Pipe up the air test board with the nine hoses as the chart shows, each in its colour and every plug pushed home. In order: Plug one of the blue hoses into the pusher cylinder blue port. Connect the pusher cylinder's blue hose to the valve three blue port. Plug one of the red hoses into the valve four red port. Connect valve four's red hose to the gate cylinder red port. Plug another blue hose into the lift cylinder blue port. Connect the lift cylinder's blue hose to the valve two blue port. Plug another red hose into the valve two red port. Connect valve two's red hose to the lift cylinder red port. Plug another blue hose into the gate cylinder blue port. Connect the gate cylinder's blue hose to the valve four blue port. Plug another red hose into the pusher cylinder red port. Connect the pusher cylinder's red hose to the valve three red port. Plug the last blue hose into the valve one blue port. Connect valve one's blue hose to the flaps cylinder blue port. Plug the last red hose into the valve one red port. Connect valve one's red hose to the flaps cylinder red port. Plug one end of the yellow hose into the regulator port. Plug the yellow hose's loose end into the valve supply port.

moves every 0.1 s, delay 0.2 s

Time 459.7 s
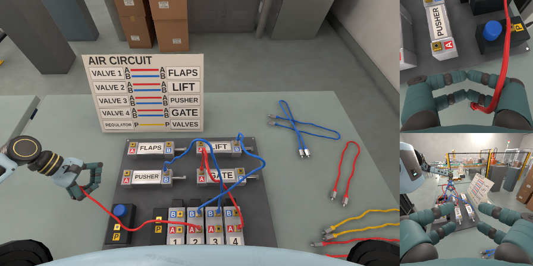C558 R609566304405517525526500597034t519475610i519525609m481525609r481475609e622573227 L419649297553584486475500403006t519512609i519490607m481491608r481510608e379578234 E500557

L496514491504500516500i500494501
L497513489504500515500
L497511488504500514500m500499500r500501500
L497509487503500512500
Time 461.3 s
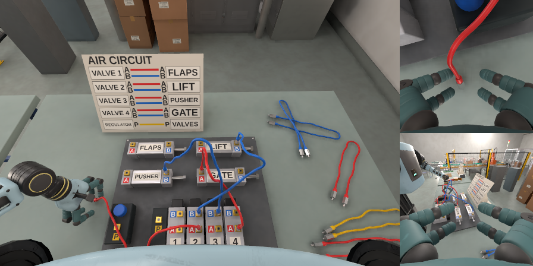C558 R609565304405517525526500597034t519475610i519525609m481525609r481475609e622573227 L415658286520598495475500403038t519527612i519473612m481473612r481527611e376569227 E500557

L507500502487498484500t500497498i500502498m500502498
L507499503486498483500t500500499i500501500m500501500r500500499
L508499503486498483500t500496498i500506497m500507497r500494497
L508499502486498482500t500499500i500502499m500502499r500499500
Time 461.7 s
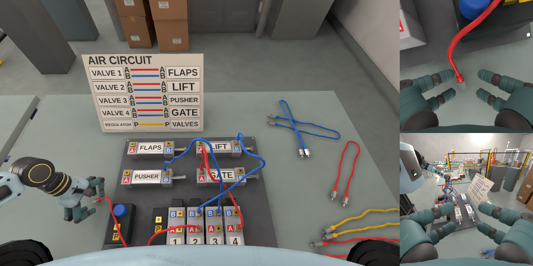C558 R609565304405517525526500597034t519475610i519525609m481525609r481475609e622573227 L417658286532593485476492403033t519524609i519475610m481475610r481524610e376570231 E500557

L509500502485498482500t500495498i500506497m500506497r500493497
L509500502486499483500t500501501i500499501m500498501r500502501
L507500502491500488500i500498501m500498501r500502501
hold
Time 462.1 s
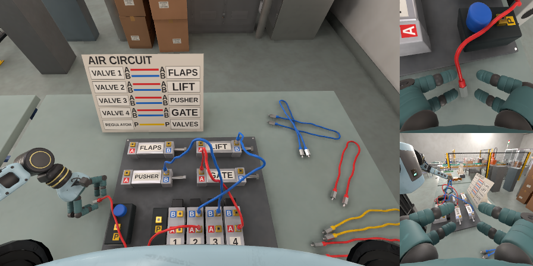C558 R609565304405518525526500597034t519475610i519525609m481525609r481475609e622573227 L420658287551581470476480405025t519521608i519479608m481479608r481520608e379578235 E500557

Lt500501500
hold
hold
L502500499494500501500
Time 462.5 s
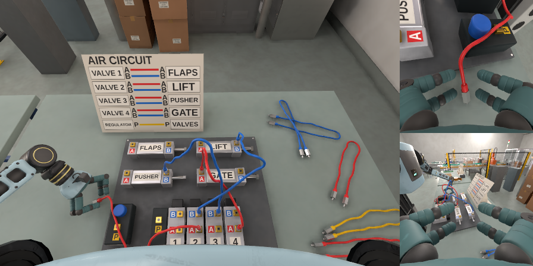C558 R609565304405517525526500597034t519475610i519525609m481525609r481475609e622573227 L422658287557574465474476406030t519523609i519477609m481477609r481523609e381584238 E500557

L505500500488500502500
L508500501484500503500
L508500502484500504500
L506500501488501503500
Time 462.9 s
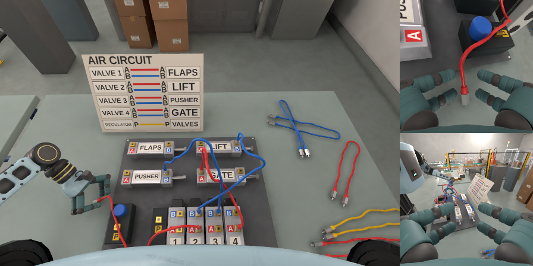C558 R609565304405517525526500597034t519475610i519525609m481525609r481475609e622573227 L423658287556572459474468409030t519523609i519477609m481477609r481523609e382586240 E500557

hold
L501500499
hold
hold
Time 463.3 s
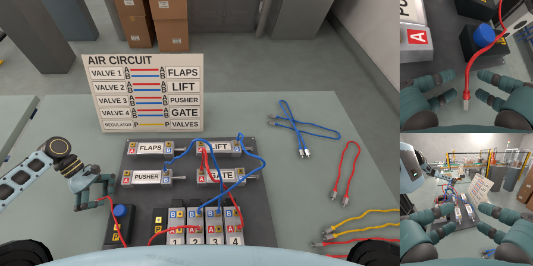C558 R609565304405517525526500597034t519475610i519525609m481525609r481475609e622573227 L425658287553568449475456414030t519523609i519477609m481477609r481523609e386590245 E500557

hold
L499501498t500495500i500505500m500505500r500495500
hold
L499501497t500495500i500505500m500505500r500495500
Lt500495500i500505500m500505500r500495500
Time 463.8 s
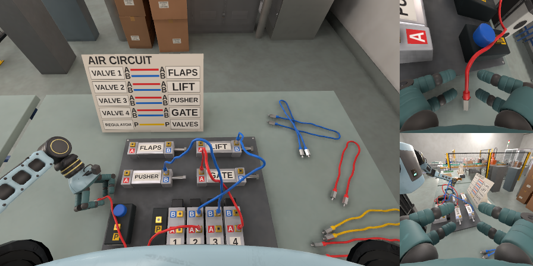C558 R609565304405517525526500597034t519475610i519525609m481525609r481475609e622573227 L425658287553568449475456414028t519522609i519478609m481478609r481522609e386590245 E500557

Lt500495500i500505500m500505500r500495500
Lt500495500i500505500m500505500r500495500
Lt500495500i500505500m500505500r500495500
Lt500495500i500505500m500505500r500495500
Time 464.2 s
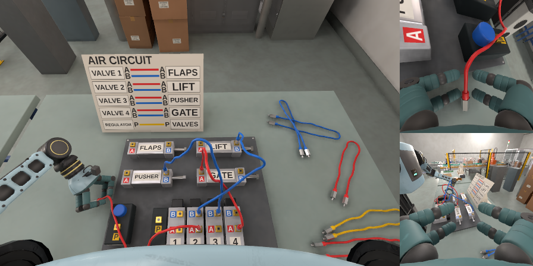C558 R609565304405517525526500597034t519475610i519525609m481525609r481475609e622573227 L425658287553568450475456414015t519515609i519484609m481484609r481516609e386590245 E500557

Lt500495500i500505500m500501500r500497500
Lt500495500i500505500m500500499r500500499
Lt500495500i500505500
Lt500498498i500503498m500504498r500496498
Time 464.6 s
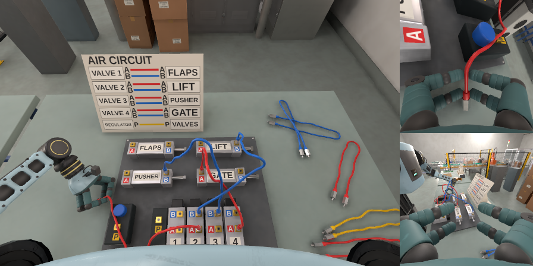C558 R609565304405517525526500597034t519475610i519525609m481525609r481475609e622573227 L425658287553568449475456414004t519509609i519490609m481488610r481512610e386590245 E500557

Lt500494495i500509493m500510494r500490494
Lt500491491i500514488m500514490r500486490
Lt500490491i500515487m500515488r500485489
Li500515488
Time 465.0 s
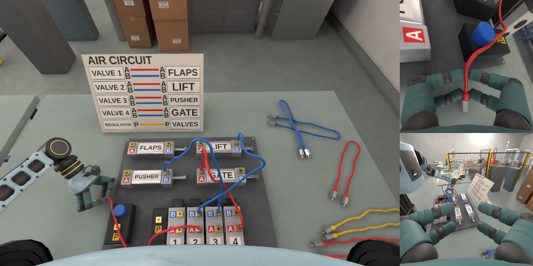C558 R609565304405517525526500597034t519475610i519525609m481525609r481475609e622573227 L425658286553568449475456414002t519509610i519490610m481488609r481511609e386590245 E500557

Lt500490492
Lr500487490
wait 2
L500485500
L501468501500500499500m500514489
L502450503498501497500
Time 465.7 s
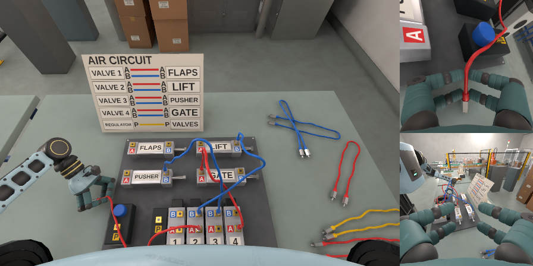C558 R609565304405517525526500597034t519475610i519525609m481525609r481475609e622573227 L425658286553568449475456414002t519509609i519491609m481489609r481510608e386590245 E500557

L503440505497501495500
L504434506496502493500e486473507
L506432506496502492500e486472509
L508431506496501492500e487470510
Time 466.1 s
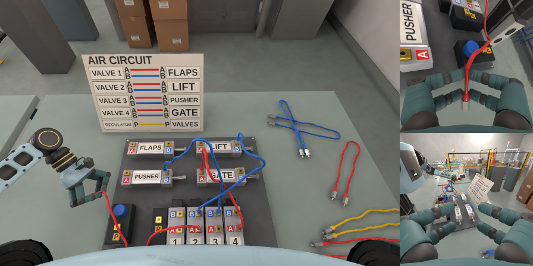C558 R609565304405517525526500597034t519475610i519525609m481525609r481475609e622573227 L425644288554566449473455415002t519509609i519491609m481489609r481510608e382585244 E500557

L511431506497500491500e489471509
L513432507498500491500e492476509
L516433508499499490500
L519434509501498490500
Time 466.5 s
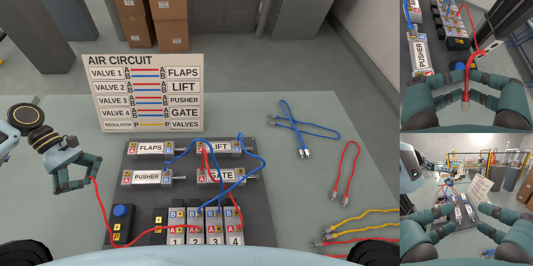C558 R609565304405517525526500597034t519475610i519525609m481525609r481475609e622573227 L428621290559560445469455417002t519508609i519491609m481489609r481510608e377574247 E500557

L522435510502498489500
L525436512503498488500
L528438513504497486500
L532441515505496485500
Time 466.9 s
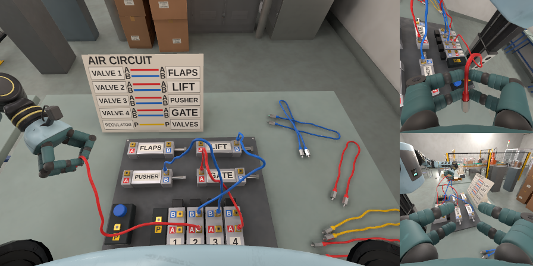C558 R609565304405517525526500597034t519475610i519525609m481525609r481475609e622573227 L435598294565554447465459416002t519508609i519491609m481489609r481510608e376569250 E500557

L536444517506496484500
L540447519506496483500
L543451521506496483500
L546455523506495482500e526522537
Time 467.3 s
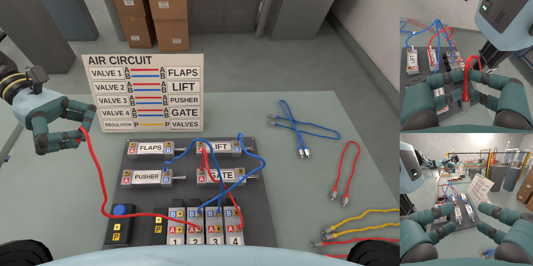C558 R609565304405517525526500597034t519475610i519525609m481525609r481475609e622573227 L446578299575546452463470412002t519508609i519491609m481489609r481510608e378572256 E500557

L549459525505495482500
L551465527505495482500
L553471529504494482500
L555480532504493483500
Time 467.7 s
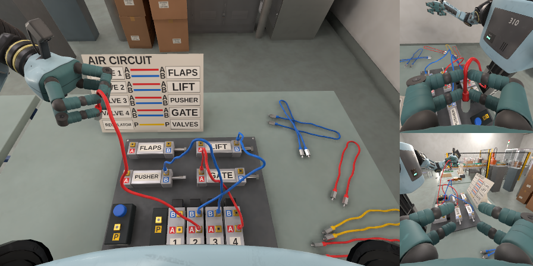C558 R609565304405518525526500597034t519475610i519525609m481525609r481475609e622573227 L462562307584534458462483409002t519508609i519491609m481489609r481510608e387579268 E500557

L556488534503492484500
L555500535502491486500
L552513535501490488500
L546528533501490490500
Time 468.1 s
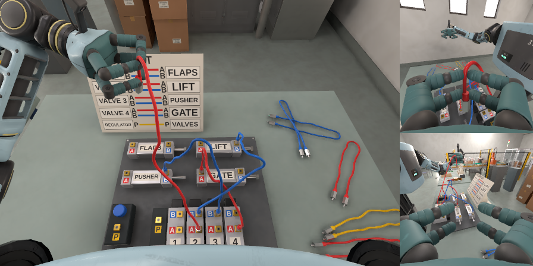C558 R609565304405517525526500597034t519475610i519525609m481525609r481475609e622573227 L481554317592519465465494406002t519508609i519491609m481489609r481510608e399584280 E500557

L540540530501490492500
L531552524500490495500
L524560518500490497500
L516565513500491499500
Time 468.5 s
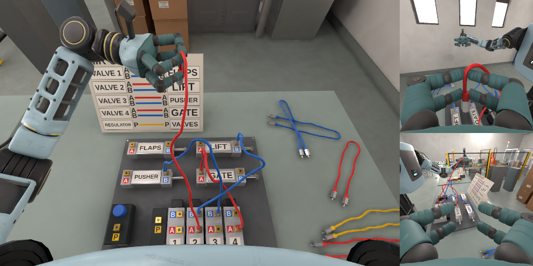C558 R609565304405517525526500597034t519475610i519525609m481525609r481475609e622573227 L497561329596507474474499403001t519508609i519491609m481489609r481510608e410591284 E500557

L511568508500491500500e508520481
L507569505500491500500e506519479
L505570502500491501500
L503569500501491501500
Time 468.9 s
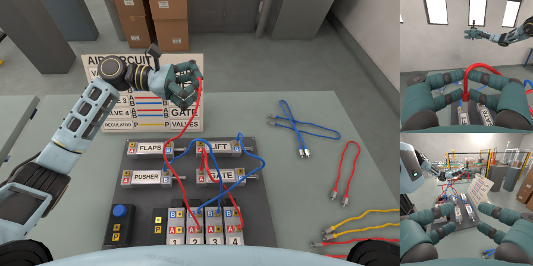C558 R609565304405517525526500597034t519475610i519525609m481525609r481475609e622573227 L505582335599504484484499401001t519508609i519491609m481489609r481510608e415599278 E500557

L501569497501491501500
L501569497501493501500
L500567498
L500558499
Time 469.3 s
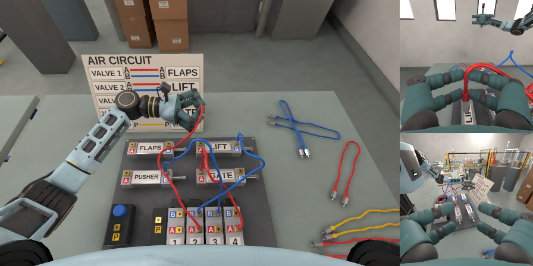C558 R609565304405517525526500597034t519475610i519525609m481525609r481475609e622573227 L506607336600504494494500400001t519508609i519491609m481489609r481510608e418605270 E500557

L499546499
L499528498
L499513498
hold
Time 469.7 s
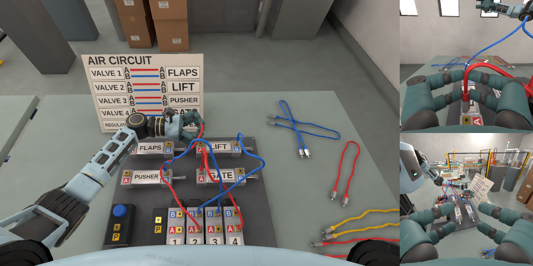C558 R609565304405517525526500597034t519475610i519525609m481525609r481475609e622573227 L507628336600504497497500400001t519508609i519491609m481489609r481510608e424609268 E500557

hold
hold
hold
hold
L500502499
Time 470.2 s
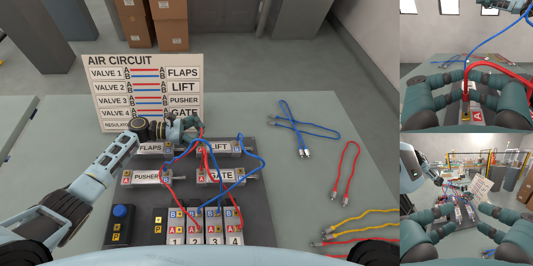C558 R609565304405517525526500597034t519475610i519525609m481525609r481475609e622573227 L507631336600505498498500400001t519508609i519491609m481489609r481510608e425609268 E500557

L502505498501500500500
L503507498
L503507498
L501506499
L500505499
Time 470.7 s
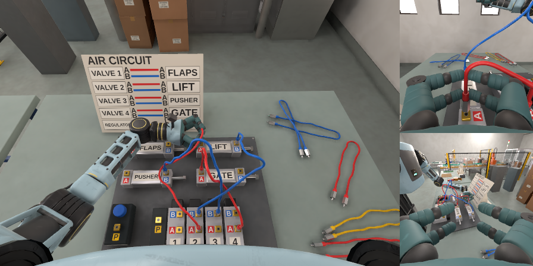C558 R609565304405517525526500597034t519475610i519525609m481525609r481475609e622573227 L507633336600505497497501400001t519508609i519491609m481489609r481510608e426609268 E500557

L499504499
L499504499
L499503499
hold
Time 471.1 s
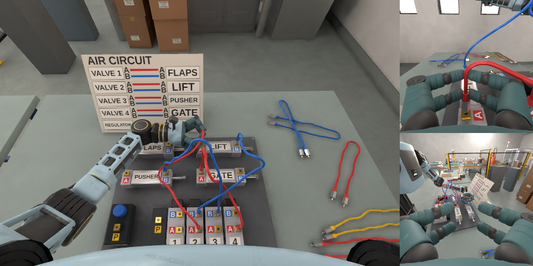C558 R609565304405517525526500597034t519475610i519525609m481525609r481475609e622573227 L508635335600505497497501400001t519508609i519491609m481489609r481510608e427609268 E500557

hold
hold
L498501499
L496503499
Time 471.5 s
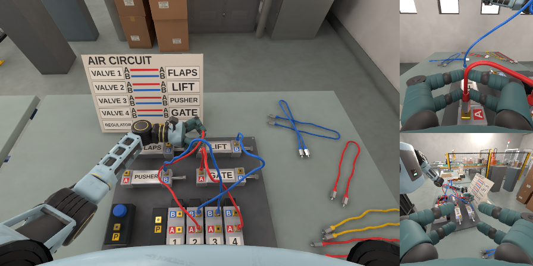C558 R609565304405517525526500597034t519475610i519525609m481525609r481475609e622573227 L508635336600505498497501400001t519508609i519491609m481489609r481510608e427609269 E500557

L495505499
L495506499
L496507499
L497508500
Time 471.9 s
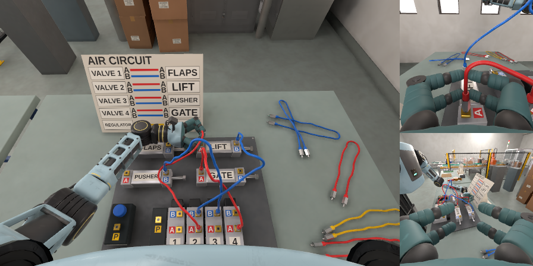C558 R609565304405517525526500597034t519475610i519525609m481525609r481475609e622573227 L507636336600505498497501400001t519508609i519491609m481489609r481510608e427609269 E500557

L497509500
L497510499500499500500
L497510499
hold
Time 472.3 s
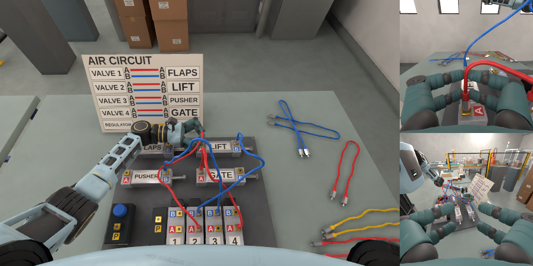C558 R609566304405517525526500597034t519475610i519525609m481525609r481475609e622573228 L507637336600505498497501400001t519508608i519491609m481489609r481510608e428609270 E500557

L498506499500500500500
hold
hold
Rt500503500i500496500m500496500r500504500 L498502500t500491493i500514489
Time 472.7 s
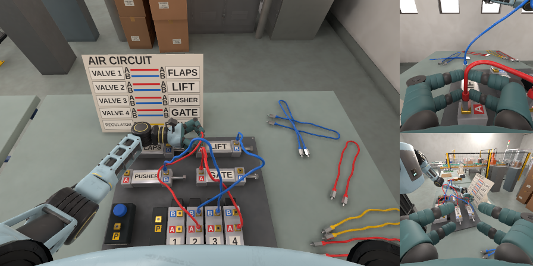C557 R609565304405517525526500597034t519475610i519525609m481525609r481475609e622573228 L507638336600506498498502400001t519508608i519491609m481489609r481510608e428609270 E500557

Rt500504498i500494498m500494498r500506498 L499499500t500496496i500508493m500508493r500492493
Rt500503500i500497500m500496500r500503500 L499498500t500505499i500497498m500498498r500503498
Rt500505497i500493496m500494496r500507496 Lt500512501i500489500m500490500r500510500
Rt500500501i500500501m500500501r500500501 L499499499t500513502i500487502m500489501r500511501
Rt500499501i500501501m500501501r500499501 L498499498r500509501
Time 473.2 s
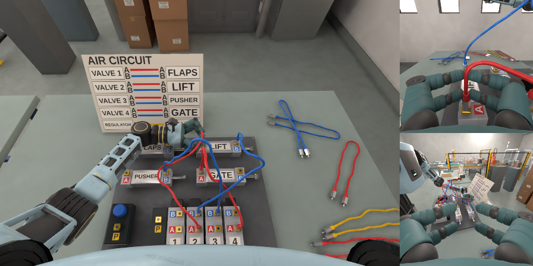C558 R609565304405517525526500597026t519479609i519521609m481521609r481479609e622573227 L507637336600506498498501400002t519509607i519491608m481489608r481511608e428609269 E500557

Rt500498501 L492498498i500496501m500496501r500504501
L484498499t500501500i500499500m500499500r500501500
L479498500e488497501
L476498500t500499500
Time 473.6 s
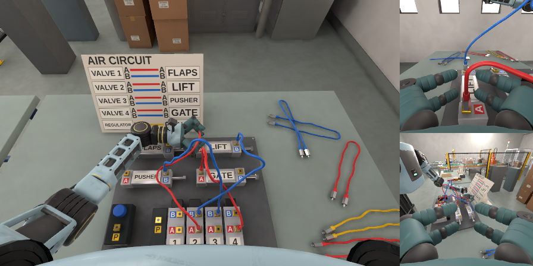C558 R609565304405517525526500597025t519479609i519520609m481520609r481480609e622573227 L506637336600506498498501400026t519521609i519479609m481479609r481521609e427610268 E500557

L472495500
L467493500
L463491500
R498501500499501499500 L460489500
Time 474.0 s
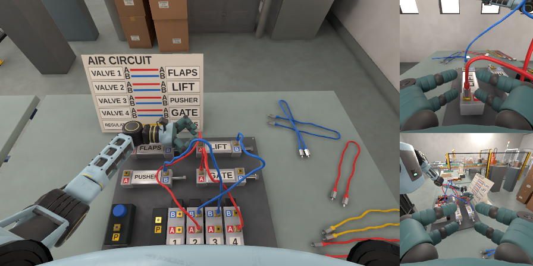C558 R609565304405517525526500597026t519479609i519521609m481521609r481479609e622573227 L499636336600506498498501400026t519521609i519479609m481479609r481521609e422609268 E500557

R496511509493505495500 L451480499
R493524520485509490500 L442470498500499500500
R491539531477514485500 L436459495500498501500e457484483
R489548537473518481500 L436453493501497502500e455480480
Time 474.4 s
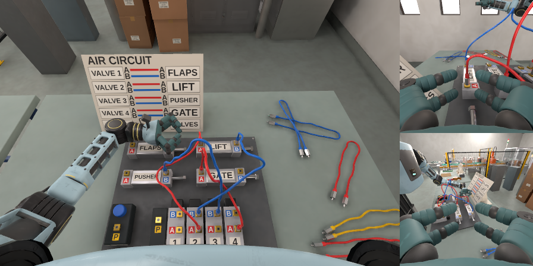C558 R609567305406519526527502596026t519479609i519521609m481521609r481479609e622573227 L485632337600506498498501400025t519521609i519479609m481479609r481521609e415607266 E500557

R489555540471521478500 L439448490501497502500e456476478
R489557540470522476500 L441446488501497503500
R491560539471523475500 L442446485501497503500
R491561536472524475500 L443446484501497504500
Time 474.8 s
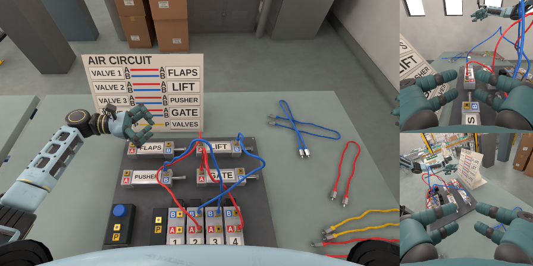C558 R606582317417545532546523586026t519479609i519521609m481521609r481479609e624567229 L464618335600509502502502400025t519521609i519479609m481479609r481521609e400601259 E500557

R492563533474526474500 L444446482500497504500
R493565528475526474500 L444447480500497504500
R495568523477527473500 L444448477500498505500
R498570517479528472500 L444449475500498505500
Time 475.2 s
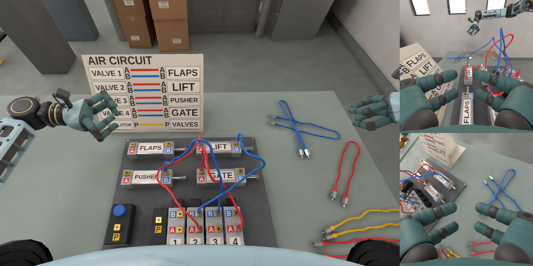C558 R604604331443577529574533559026t519479609i519521609m481521609r481479609e627554239 L444599331599514507507503400025t519521609i519479609m481479609r481521609e387590250 E500557

R501571512481529471500 L443450473499499506500
R502570508484528472500 L443453471498499507500
R501563504490520479500e459495568 L442456469497500507500
R499552501495512487500e456496558 L442460467497501507500
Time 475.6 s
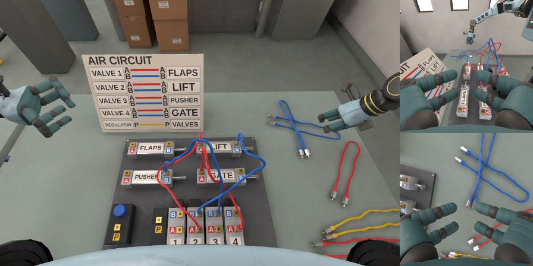C558 R604629338478596517596518524026t519479609i519521609m481521609r481479609e622539261 L424582323597521511511504401025t519521609i519479609m481479609r481521609e378578241 E500557

R500532500e466494538 L447465467497502507500
L455471469497503506500
L471482478
R501500499501500499500 L486491487498502502500
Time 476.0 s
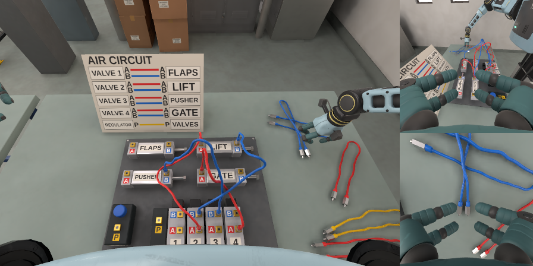C558 R605648338498600508600502504026t519479609i519521609m481521609r481479609e609536282 L404568313595530511511502401025t519521609i519479609m481479609r481521609e376572237 E500557

R501500499
hold
hold
L501499499
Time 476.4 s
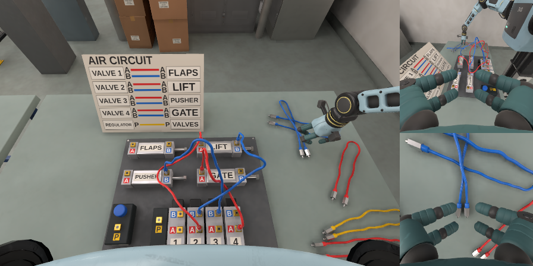C558 R605649339500600509600500504026t519479609i519521609m481521609r481479609e607536284 L396564308594534509509500400025t519521609i519479609m481479609r481521609e376570238 E500557

hold
hold
R501499498 L502499498
hold
R501500498 L502499498
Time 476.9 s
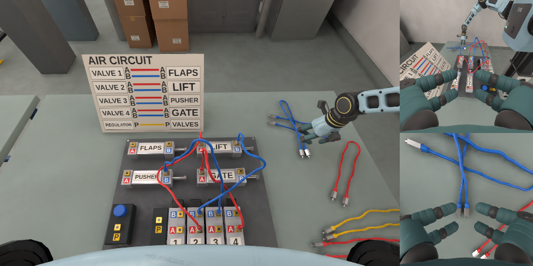C558 R605649339500600509600500504026t519479609i519521609m481521609r481479609e607535284 L396564308594534508509499400025t519521609i519479609m481479609r481521609e375570238 E500557

R501500498
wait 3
R502499499
R509495499501501500500
R521489498502503499500
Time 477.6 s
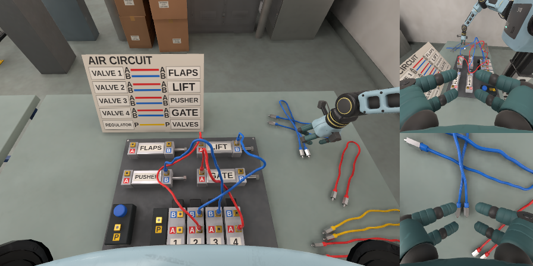C558 R605649338500600509600500504026t519479609i519521609m481521609r481479609e607535284 L397564308594534508509499400025t519521609i519479609m481479609r481521609e376570237 E500557

R536482495504506499500
R548477489506509500500
R555475483507511501500
R556478475508512503500e533501446
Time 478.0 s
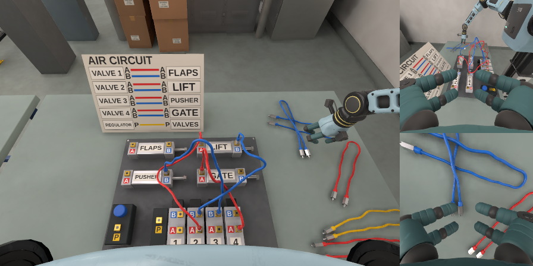C558 R611646338501599512600499501026t519479609i519521609m481521609r481479609e610534280 L397564308594534508509499400025t519521609i519479609m481479609r481521609e376570237 E500557

R551484469507512504500e533511440
R544493464504510504500e529521439
R535503462500508503500e523533443
R523514464497505502500e517545452
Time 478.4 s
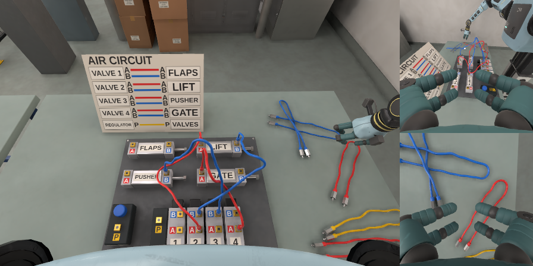C558 R630638331500598520599503487026t519479609i519521609m481521609r481479609e621533262 L397564308594534508509499400025t519521609i519479609m481479609r481521609e375570237 E500557

R508524471494502502500e510554462
R491530483493498502500e502561475 Le500500500
R474532497494495501500e496565489
R458528514495492501500e489565504
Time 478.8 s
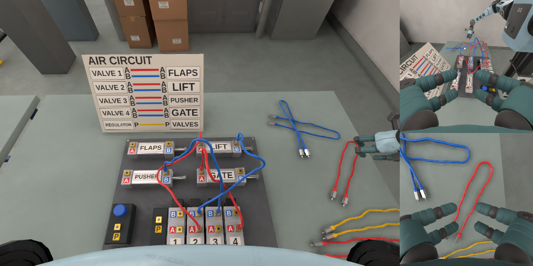C558 R639641319497598519598506480026t519479609i519521609m481521609r481479609e627547245 L397564308594534508509499400025t519521609i519479609m481479609r481521609e375570238 E500557

R449522527496490499500e483560517
R445513536497489498500e479551527
R446504540499488497500
R451496539501489496500
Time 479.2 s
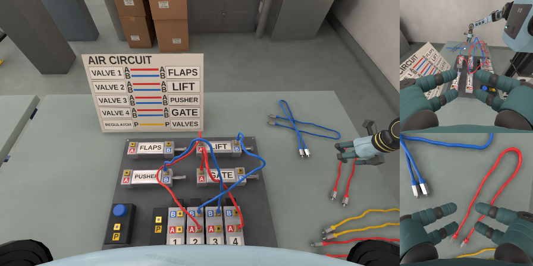C558 R628651321494599512599507488026t519479609i519521609m481521609r481479609e624569243 L397563308594534508509499400025t519521609i519479609m481479609r481521609e375570238 E500557

R459491534502490495500
R469490527502493496500 L500499498
R480492518501495497500
R490496509
